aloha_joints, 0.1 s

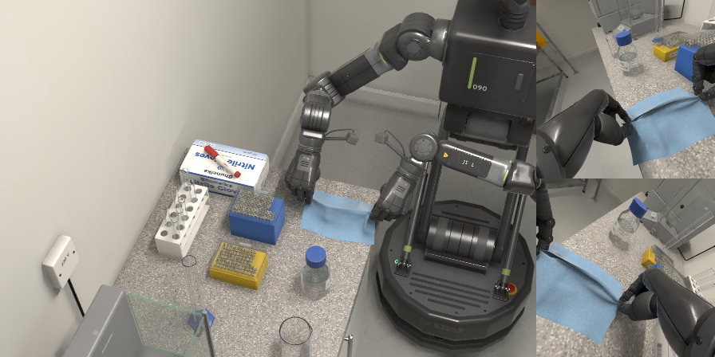R joints 6 45 14 120 44 -88 13, 416 -402 47, 0 0 -100, 100 -3 0, 0, tips 15 38 125, 18 51 126, 7 44 66, -9 40 58, -21 40 53. L joints 72 -7 -86 90 31 -79 103, 419 -229 51, -1 -37 -93, -100 3 0, 0, tips 15 -40 123, 17 -54 124, 7 -45 62, -10 -43 56, -22 -42 51. Torso joints 299. Camera 1657 -26 1650, -61 -24 -76, -32 95 -4
[1.265, -0.114, -1.502, 1.577, 0.549, -1.385, 1.791, 0.00, 0.015, -0.040, 0.123, 0.017, -0.054, 0.124, 0.007, -0.045, 0.062, -0.010, -0.043, 0.056, -0.022, -0.042, 0.051, 0.113, 0.790, 0.241, 2.088, 0.769, -1.538, 0.233, 0.00, 0.015, 0.038, 0.125, 0.018, 0.051, 0.126, 0.007, 0.044, 0.066, -0.009, 0.040, 0.058, -0.021, 0.040, 0.053, 0.299]

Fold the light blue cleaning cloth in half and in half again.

[1.345, -0.121, -1.499, 1.534, 0.604, -1.356, 1.776, 0.00, 0.017, -0.053, 0.118, 0.019, -0.042, 0.119, 0.007, -0.044, 0.063, -0.010, -0.042, 0.056, -0.022, -0.042, 0.051, 0.212, 0.814, 0.214, 2.048, 0.790, -1.555, 0.231, 0.00, 0.017, 0.059, 0.117, 0.020, 0.032, 0.117, 0.007, 0.044, 0.064, -0.010, 0.041, 0.057, -0.021, 0.040, 0.052, 0.300]
